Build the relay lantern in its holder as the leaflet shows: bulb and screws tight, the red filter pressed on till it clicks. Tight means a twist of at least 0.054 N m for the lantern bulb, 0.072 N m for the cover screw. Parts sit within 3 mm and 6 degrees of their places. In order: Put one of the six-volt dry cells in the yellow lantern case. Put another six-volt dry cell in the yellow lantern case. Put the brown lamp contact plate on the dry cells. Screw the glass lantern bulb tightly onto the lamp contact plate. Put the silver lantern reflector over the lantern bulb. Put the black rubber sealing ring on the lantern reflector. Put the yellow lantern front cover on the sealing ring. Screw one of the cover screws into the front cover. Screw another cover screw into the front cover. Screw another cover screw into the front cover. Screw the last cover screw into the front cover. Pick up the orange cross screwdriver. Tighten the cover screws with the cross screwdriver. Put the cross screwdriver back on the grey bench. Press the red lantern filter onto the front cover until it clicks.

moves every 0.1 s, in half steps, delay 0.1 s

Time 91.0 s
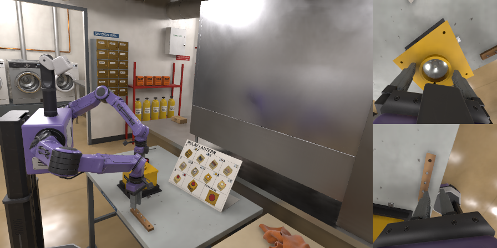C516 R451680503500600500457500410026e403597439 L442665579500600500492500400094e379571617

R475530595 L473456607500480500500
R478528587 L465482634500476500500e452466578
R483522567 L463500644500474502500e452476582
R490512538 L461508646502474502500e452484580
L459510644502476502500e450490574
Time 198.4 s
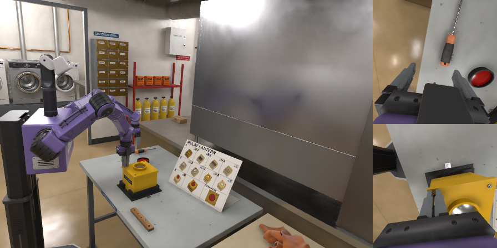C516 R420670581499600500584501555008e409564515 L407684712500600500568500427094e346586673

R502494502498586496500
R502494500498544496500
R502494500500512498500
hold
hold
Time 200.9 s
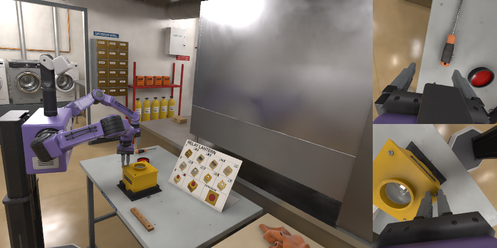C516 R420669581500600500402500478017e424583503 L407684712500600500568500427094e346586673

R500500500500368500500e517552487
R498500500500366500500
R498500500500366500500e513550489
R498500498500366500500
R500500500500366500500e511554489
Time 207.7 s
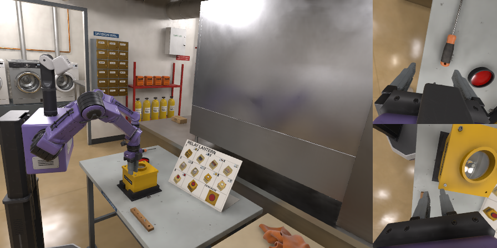C516 R439663546500600501542499591027e409560483 L407684712500600500568500427094e346586673

R564544379498406500500e513574391
R562556383498406500500e509580404
R560564387498404500500e504582416
R560572391498406500500e502582428
R555574397498408500500e501580442
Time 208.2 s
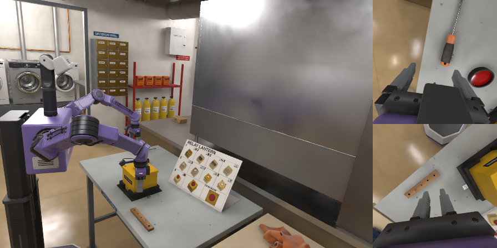C516 R453672519500600500471499596027e411577459 L407684712500600500568500427094e346586673

R546566412500422500500
R535554432500438498500
R522532459500464498500
R511514483498484498500
hold
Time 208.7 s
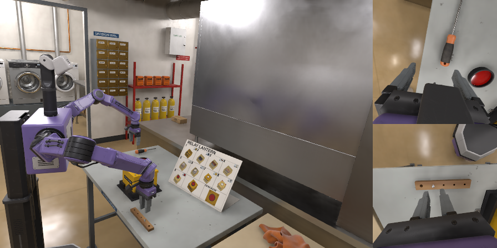C516 R463686501499600500424499566027e411590449 L407684712500600500568500427094e346586673

hold
hold
hold
hold
R500528500
R500554500
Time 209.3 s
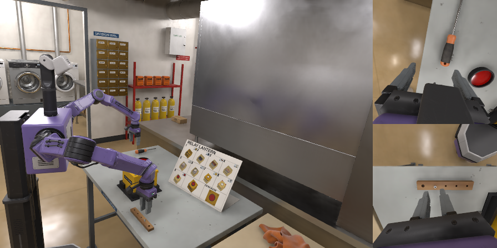C516 R463686501500600500423500564027e411590449 L407684712500600500568500427094e346586673

R498570500
R500564500
R498542500
hold
hold
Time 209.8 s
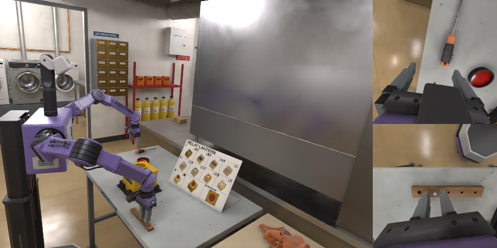C516 R463698501499600499424500564027e415594453 L407684712500600500568500427094e346586673

hold
R500500500
hold
hold
R500500500500500500473
hold
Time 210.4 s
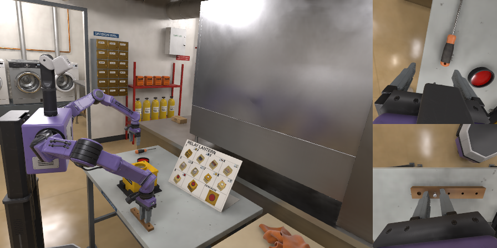C516 R463699501500600500423500564027e415594453 L407684712500600500568500427094e346586673

hold
hold
R500482500500498500500e493500490
R500450500500494500500
R500422506502472500500
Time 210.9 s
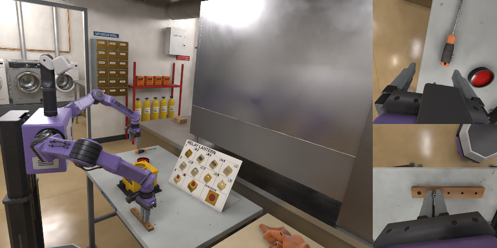C516 R463697501500600500423500564008e415594453 L407684712500600500568500427094e346586673

R499410516502436500500
R498414532500406500500e488484491
R501422550498392500500e502490506
R503436566498388500500
R502452578500388502500
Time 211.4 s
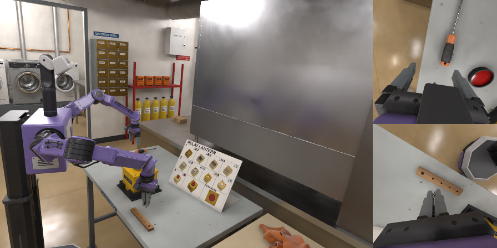C516 R463679507501600500401501511008e411590449 L407684712500600500568500427094e346586673

R502464586500388502500
R500468590500388500500
R499470592502388500500e531502554
R499472592502388500500e529508552
R501472592502388500500e529512556
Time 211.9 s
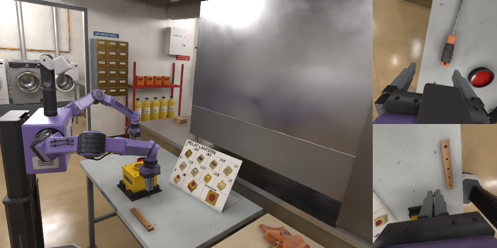C516 R463671527500600499427499431008e418588460 L407684712500600500568500427094e346586673

R501472592502388500500e527510559
R501472592502388500500e525510561
R501472592502386498500e523512563
R499472592502386498500e521514565
R500472590502388500500e519518567
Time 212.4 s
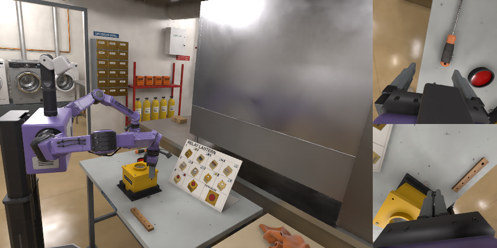C516 R464664547500600500507500400008e424591474 L407684712500600500568500427094e346586673

R500472590500388500500e516518573
R502472590500388500500e512520575
R501478592502388498500e510522579
R499486592502388500500e506528580
R500506576502396500500e504536570
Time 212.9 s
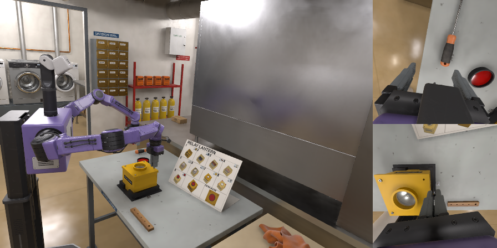C516 R464659568500600500581500441008e428595491 L407684712500600500568500427094e346586673

R500534548502412500500
R501544520502438498500
R502532504502466498500
R500512500
hold
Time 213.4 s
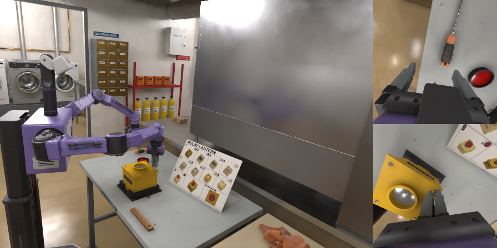C516 R464664576500600500600500490008e428602500 L407684712500600500568500427094e346586673

hold
hold
hold
hold
R500500498
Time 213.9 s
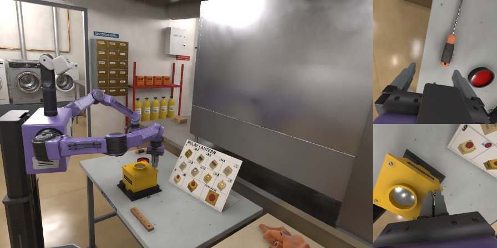C516 R464664576500600500600500491008e429603500 L407684712500600500568500427094e346586673

R500502498
R500506498
R500510498
R500512500
R500514500
R500514500
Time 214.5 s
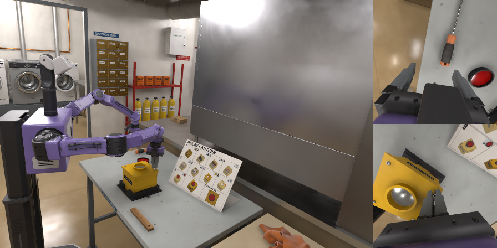C516 R464666576500600500600500491008e429603500 L407684712500600500568500427094e346586673

R498514500
R498514500
R500514500
R500510500
hold
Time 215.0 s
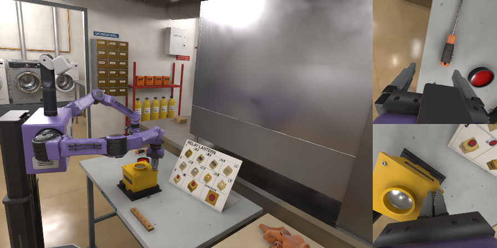C516 R464669576500600500600500491008e429604500 L407684712500600500568500427094e346586673

R500500500
hold
hold
hold
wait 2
R500500500500544500500
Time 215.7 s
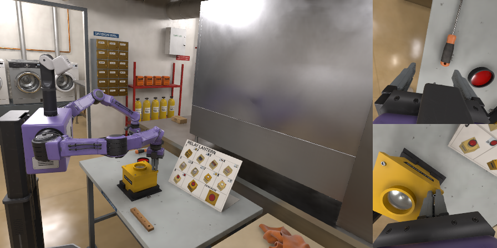C516 R464669576500600500600500491008e429605500 L407684712500600500568500427094e346586673

R500500500498588500500
R500500500498620500500e496472508
R500500500498626500500
R500500500500628500500
R500500500500628500500e496472510
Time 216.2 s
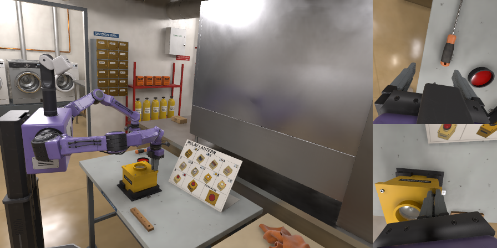C516 R464669576500600500575500434008e428600502 L407684712500600500568500427094e346586673

R500500500498628500500
R500500500498628500500
R500500498498630498500e491470512
R500500498498630498500
R500500498498628498500
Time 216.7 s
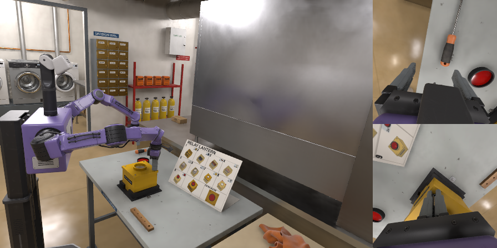C516 R464669576500600500486500401008e427593504 L407684712500600500568500427094e346586673

R500500498500628500500
R500500498500628500500e489472517
R500500498500630500500
R500500498498630500500
R500500498498628500500e485474523
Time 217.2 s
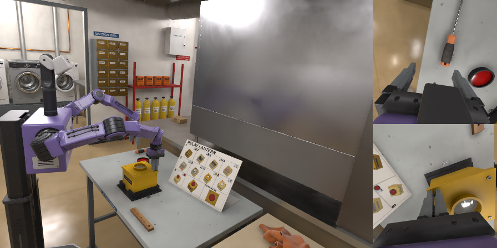C516 R464669576500600500409500459008e424586508 L407684712500600500568500427094e346586673

R500500498498628500500
R500500498500628500500
R500500498500628500500
R500498498500628500500e479476527
R500498500498630500500
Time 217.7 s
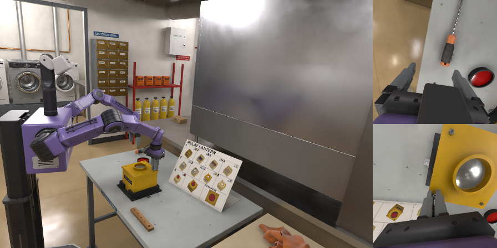C516 R464669576500600500416500554008e420580513 L407684712500600500568500427094e346586673

R500498500498630500500
R500498500498628498500e476480531
R500498500500628498500
R500498500500628498500
R500498500500628500500
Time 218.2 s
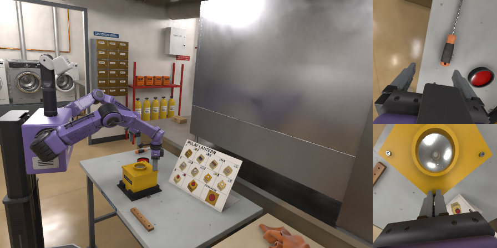C516 R464669576500600499500501600008e415576520 L407684712500600500568500427094e346586673

R500498500500628498500
R500498500500628498500
R500498502498628498500e476494531
R500498502500628500500
R500498502500630500500
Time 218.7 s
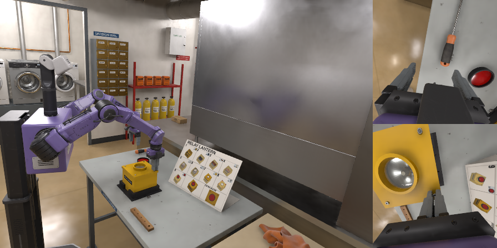C516 R464670576500600499584501554008e409573528 L407684712500600500568500427094e346586673

R500498500500622498500
R500498500500584498500
R500498500500542498500
hold
hold
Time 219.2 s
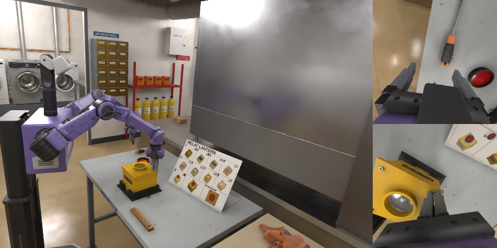C516 R464670576500600500598500480008e405573533 L407684712500600500568500427094e346586673

hold
R500498502500496500514
R500498502500486500509
R500500500500450500500
R500502498500410500500
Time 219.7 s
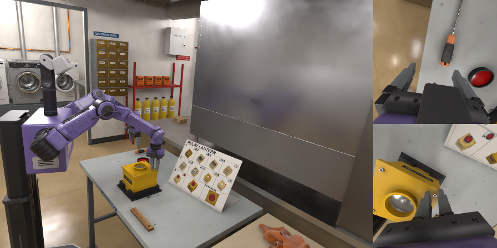C516 R464669576500600500598500482017e405573533 L407684712500600500568500427094e346586673

R500502498500384502500
R500500498500374502500
R500500500500372500500
R500500500500372500500e526506463
R498500500500372500500
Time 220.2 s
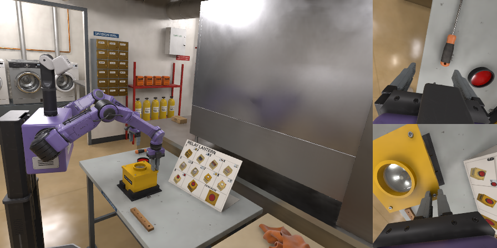C516 R464669576500600499580500560017e409573528 L407684712500600500568500427094e346586673

R500500498500372502500
R500500498500372502500
R500500498500372502500
R500500500500372500500e526518463
R500500500502372500500
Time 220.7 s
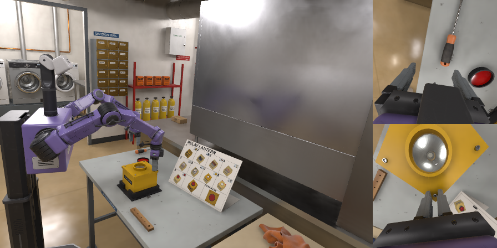C516 R464669576500600499493501600017e415576520 L407684712500600500568500427094e346586673

R500500500500372500500
R500500500500372500500
R500500500500372500500
R498500500500372500500e521528473
R498500498500372500500
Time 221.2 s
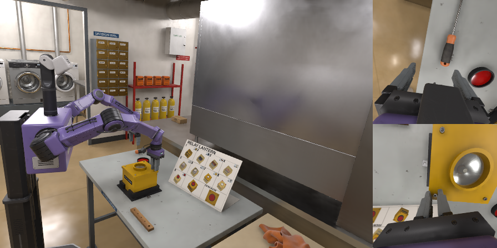C516 R464669576500600500413500548017e420580513 L407684712500600500568500427094e346586673

R500502498500372500500
R500500498500372502500
R500500500500374502500e517536479
R500500500500372500500
R500500500500372500500
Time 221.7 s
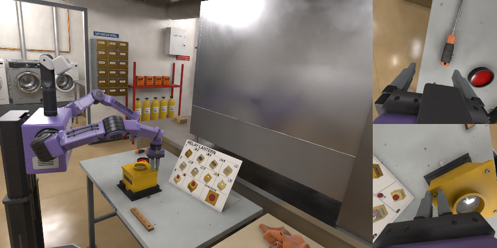C516 R464669576499600499412499453017e424587508 L407684712500600500568500427094e346586673

R500500500500372500500
R500500500500372500500e511532485
R500502500502372500500
R500500500502372500500
R500500500500372500500e507532486
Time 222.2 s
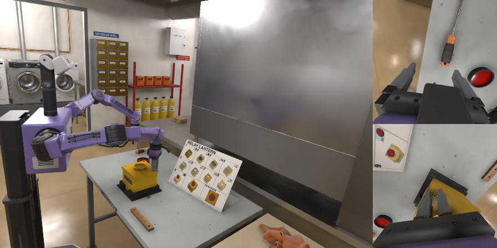C516 R464669576500600499491499400017e427594504 L407684712500600500568500427094e346586673

R500500498500372500500
R498502500500372502500
R500500500500372502500
R500500500500372500500e504530492
R500500498500376500500
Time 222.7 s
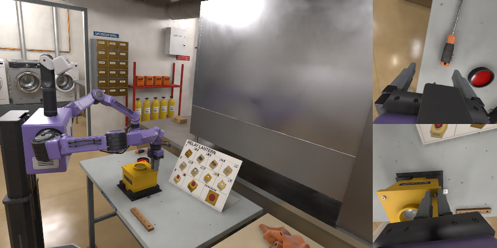C516 R464669576500600500579500439017e428600502 L407684712500600500568500427094e346586673

R498500498502402500500
R498500500500430502500e500524494
R498500504500448502500e502554496 Le502502500
R496500504500454500500e498602502
R498500504500456500500e483644513
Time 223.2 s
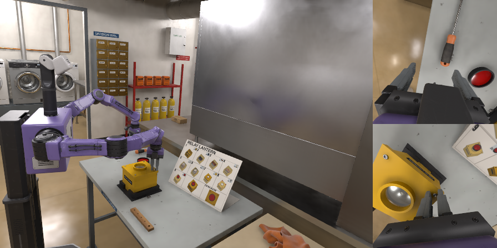C516 R464669576499600500600501506017e429607500 L407684712500600500568500427094e346586673

R502502498500462500500e467656528
R504504494500476500500e468612530
R504506492
hold
hold
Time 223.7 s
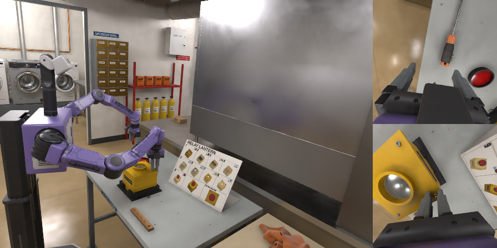C516 R464669576499600500595501531017e424633504 L407684712500600500568500427094e346586673

hold
R500500500500504500483
R500500500500514500500
R498500500500550500500e502496496
R498500500500590500500
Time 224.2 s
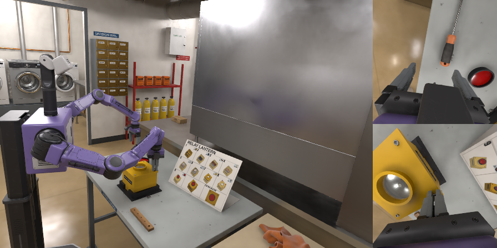C516 R464669576500600500596500528008e424633504 L407684712500600500568500427094e346586673

R500500500498616500500e506484494
R500500500498626500500
R500498500498628498500e506482494
R500498500500628498500
R500498500500628498500e506482494
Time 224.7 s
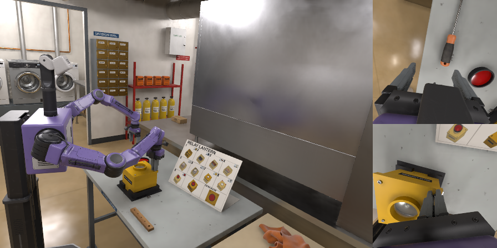C516 R464670576499600500586500448008e426629503 L407684712500600500568500427094e346586673

R502498500500628498500
R502498500498630500500e504478494
R502498500498630500500
R502498500498628500500e504478496
R502498498498628498500
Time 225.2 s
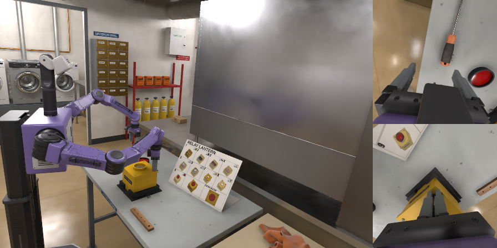C516 R464670576499600500503500400008e427625501 L407684712500600500568500427094e346586673

R502498498498628498500e504480496
R502498498498628498500
R502498498500628498500e504480496
R502498498500628498500
R500498498500628500500e504478500
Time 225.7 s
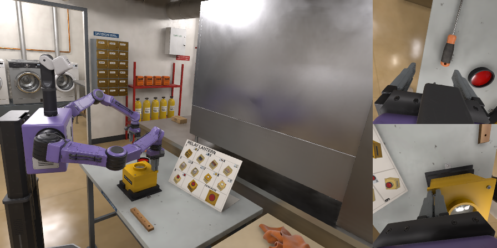C516 R464670576500600500418500443008e428619500 L407684712500600500568500427094e346586673

R500498498498630500500
R500498498498630500500e502478502
R500498498498630500500
R500498498500628500500e502478500
R500498498500628500500
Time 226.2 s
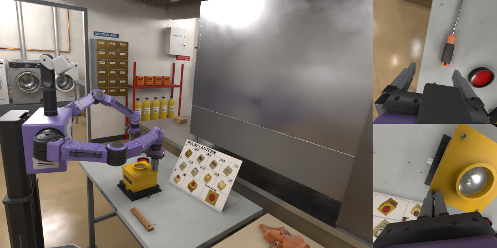C516 R464670576500600500408500538008e429614500 L407684712500600500568500427094e346586673

R498498498500628500500e502474500
R498498498498628500500
R498498498498628500500e500476504
R498498498498628500500
R498498500500628498500e500476504
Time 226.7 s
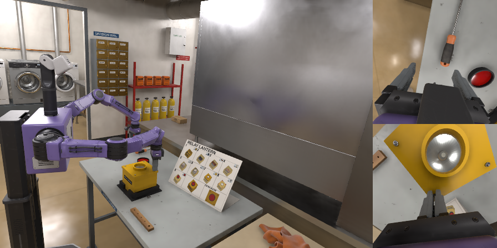C516 R464670576500600500482500598008e429608500 L407684712500600500568500427094e346586673

R498498500500628498500
R498498500500628500500e498474504
R498498500500628500500
R498498502500628500500
R496498504498624500500e485436523
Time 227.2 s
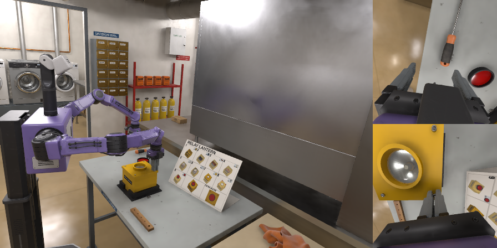C516 R464670576500600500572500569008e428602501 L407684712500600500568500427094e347586673

R496498504498608500500e467398550
R496498504500590500500e446374577
R500498500500578500500e431384595
R502496500498562498500e434418587
R504496498498538498500
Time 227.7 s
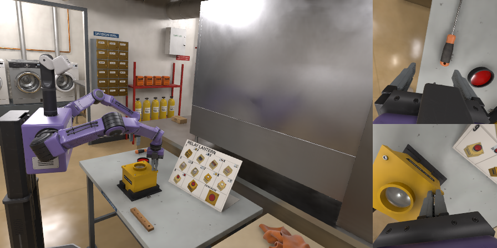C516 R463670576499600500600501496008e421581513 L407684712500600500568500427094e347586673

hold
R504496498500504498500
hold
hold
R502496500
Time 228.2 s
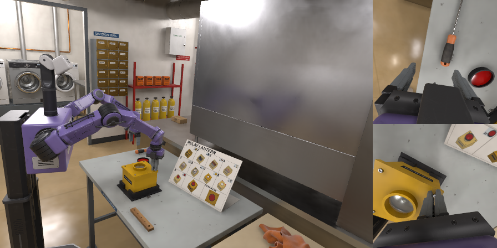C516 R464670576499600500598501478008e416576520 L407684712500600500568500427094e346586673

R502496500500496498515
R502496500500494498509e494494508
R500496500500468500500e489492513
R498500500500428500500e494496510
R500500500500394500500
R500500500500376500500
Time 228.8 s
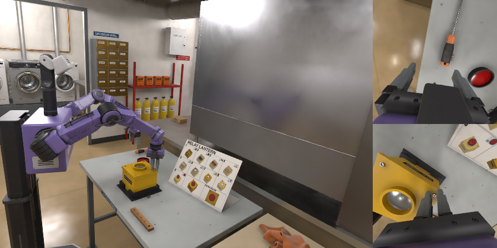C516 R464669576500600500600500496017e414575521 L407684712500600500568500427094e346586673

R500500498500372500500
R500500498500372502500e524522467
R500500498500372502500
R500500500500372500500
R500500500500372500500e521526471
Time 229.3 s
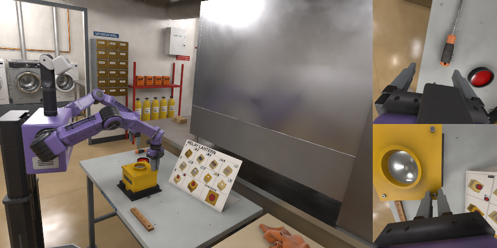C516 R464669576500600500559501581017e419579515 L407684712500600500568500427094e346586673

R500500500500372500500
R502500498500372500500
R500500498500372500500e519530475
R500500498500372502500
R500500500500372502500
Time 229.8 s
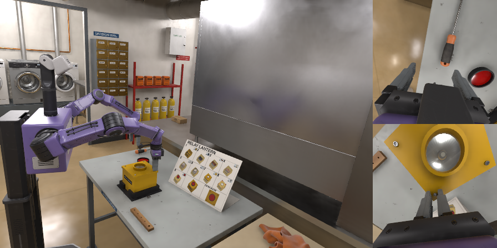C516 R464669576500600500464500593017e423584509 L407684712500600500568500427094e346586673

R500500500500372500500e513530481
R498502500500372500500
R500500500500372500500
R500500500500372500500e511532485
R500500500500372500500
